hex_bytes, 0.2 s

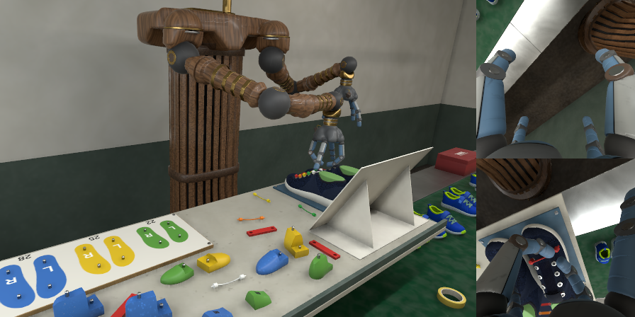R 403 476 1434, -3 99 -12, 88 -3 -48, 13, tips 0 -16 163, 146 0 158, 0 16 163, -143 0 160. L 560 337 1800, 0 100 0, -79 0 -62, 195, tips 0 110 179, 110 0 179, 0 -110 179, -110 0 179. Base. Camera 557, 1 31 95, 100 -4 0

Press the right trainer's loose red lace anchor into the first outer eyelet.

80080582F7A585B6AAEF5800800800800800800800800800800800800800800800800800800000800800800800800800800800800800800800800800800
